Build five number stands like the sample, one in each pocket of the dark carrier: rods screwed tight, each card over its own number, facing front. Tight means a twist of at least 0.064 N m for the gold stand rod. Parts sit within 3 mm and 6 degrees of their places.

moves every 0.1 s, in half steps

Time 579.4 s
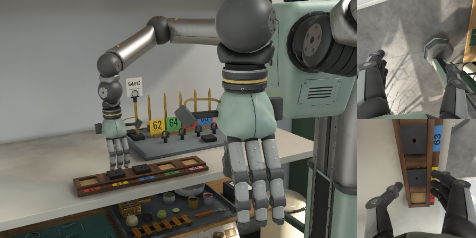C515 R445610534499600500543500410061t500460645i523539647m500539646r477539646e483509590 L522559371500600501486499599126t500576645i523426647m500426647r477426647e593463365

R538480556500476500500
R547488567500472500500
R552492573500472500500
R551494576499472498500
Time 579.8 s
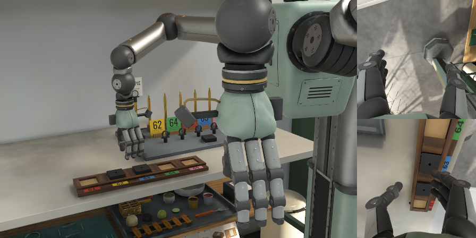C515 R455606548499600500560501420061t500460645i523539647m500539646r477539646e492507604 L522559372500600501486499599126t500576645i523426647m500426647r477426647e593463365

R548494575499472498500
R548494575500472500500e559496559
R551496576502472499500
R553494575500472500500
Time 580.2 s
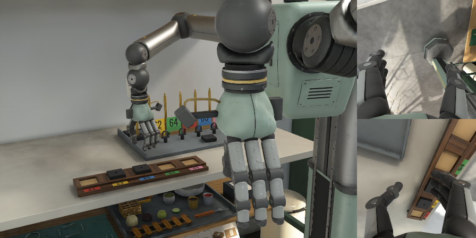C515 R465605563499600500575500434061t500460645i523539647m500539646r477539646e506507618 L522559372500600501486499599126t500576645i523426647m500426647r477426647e593463365

R554494577500472500500
R553494575500472500500
R555494574502472499500
R554494572502472499500
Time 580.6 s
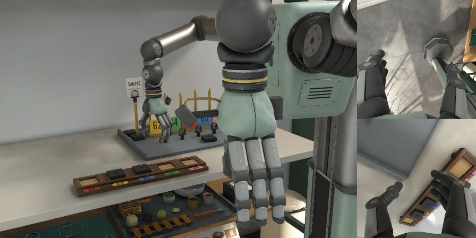C515 R476604580499600499588500452061t500460645i523539647m500539646r477539646e524511630 L522558372500600500486500599126t500576645i523426647m500426647r477426647e593463365

R556496572502470499500
R560500567500470500500
R563504564500472500500
R565504559502472499500e591520517
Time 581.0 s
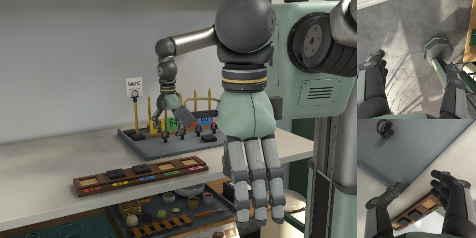C515 R489604595499600499596500472061t500460645i523539647m500539646r477539646e546517637 L522558372500600501486500599126t500576645i523426647m500426647r477426647e593463365

R566504556502470499500e585508510
R568506555501470497500e588498507
R570508554499472498500e589486503
R570506554500472500500e586470497 Le500502500
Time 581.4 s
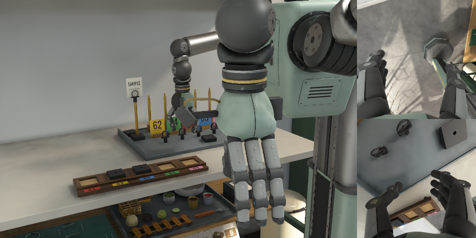C515 R503606607501600499600499494061t500460645i523539647m500539646r477539646e565517638 L522559372500600500486500599126t500576645i523426647m500426647r477426647e593463365

R571504556502470499500e582454492
R571506558500470500500e575440487
R568506555500472500500
R565502552502472499500
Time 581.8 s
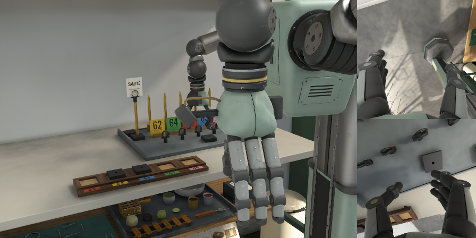C515 R518607619501600499599499515061t500460645i523539647m500539646r477539646e582507635 L522558372500600500486500599126t500576645i523426647m500426647r477426647e592463365

R555506546500476500500
R541516534500482500500
R527526521500488500500
R515530509
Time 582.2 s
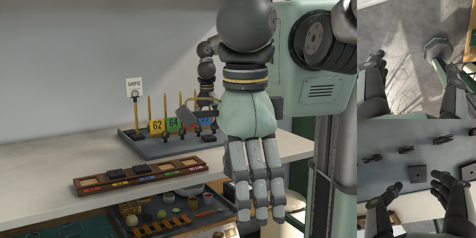C515 R527611627501600500596499530061t500460645i523539647m500539646r477539646e590504633 L522558372500600500486500599126t500576645i523426647m500426647r477426647e592463365

R503526503
R500518500
R501510497
hold
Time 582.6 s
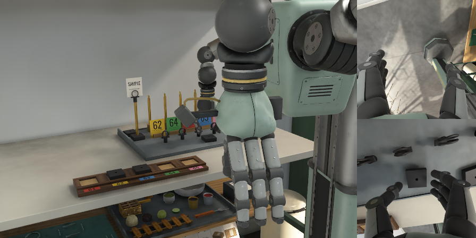C515 R528615627501600500595499530061t500460645i523539647m500539646r477539646e589505633 L522558372500600500486500599126t500576645i523426647m500426647r477426647e592463365

hold
hold
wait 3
R503502501
R503506501
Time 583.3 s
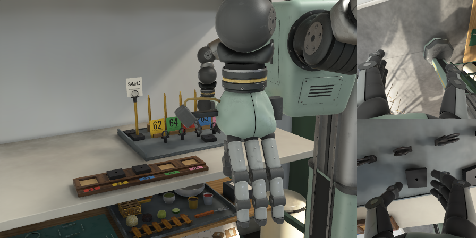C515 R528615627501600500595499530061t500460645i523539647m500539646r477539646e589505633 L522558372500600500486500599126t500576645i523426647m500426647r477426647e592463365

R502510499
R502514499
R504518498
R504522500
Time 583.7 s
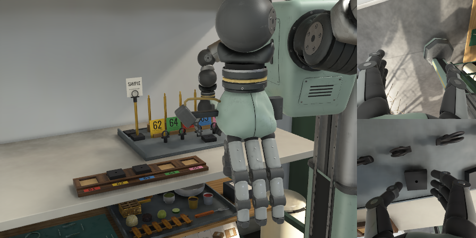C515 R528619627501600500595499530061t500460645i523539647m500539646r477539646e588505634 L522558372500600500486500599126t500576645i523426647m500426647r477426647e592463365

R504520498500502500500
R504516498
R502512499
R500506500
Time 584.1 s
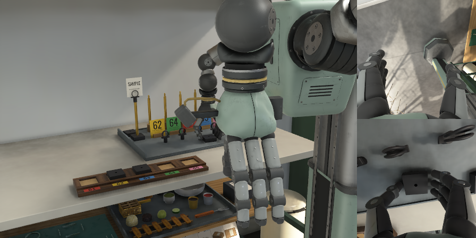C515 R528623627502600500596499529061t500460645i523539647m500539646r477539646e586506634 L522558372500600500486500599126t500576645i523426647m500426647r477426647e592463365

hold
R502500499
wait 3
Rt500503500i500496500m500497500r500497500
Rt500507500i500493500m500493500r500493500
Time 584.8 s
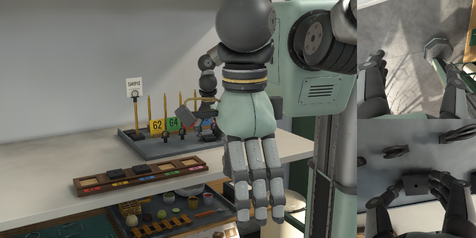C515 R528623627501600500596499529060t500460645i523538647m500538646r477539646e585506634 L522558372500600500486500599126t500576645i523426647m500426647r477426647e592463365

Rt500510500i500490500m500490500r500490500
Rt500501500i500499500m500499500r500499500
Rt500504500i500499500m500499500r500499500
Rt500510498i500496499m500497499r500497499
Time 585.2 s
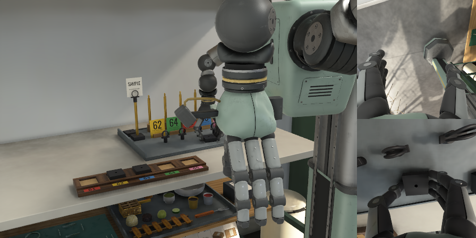C515 R528623627501600500596499529050t500465645i523533647m500533647r477533646e585506634 L522558372500600500486500599126t500576645i523426647m500426647r477426647e592463365

Rt500516497i500493499m500493499r500493499
Rt500514497
Rt500515497i500490499m500491499r500491499
hold
Ri500491498
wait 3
R500496500
R502492499
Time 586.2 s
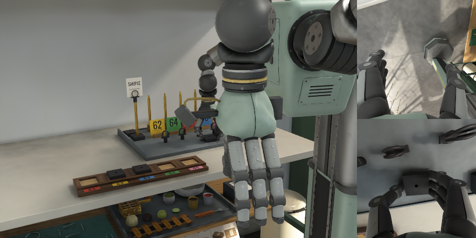C515 R528623627502600500596499529047t500467645i523531647m500532647r477532646e585506634 L522558372500600500486500599126t500576645i523426647m500426647r477426647e592463365

R502488499
R504484498
R504480498
R501476497
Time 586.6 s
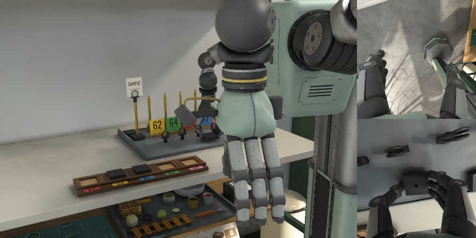C515 R528620627501600500596499529047t500467645i523531647m500531647r477532646e587505634 L522558372500600500486500599126t500576645i523426647m500426647r477426647e592463365

R498478495
R492484491500498500500e500506500
R487490486
R481492482
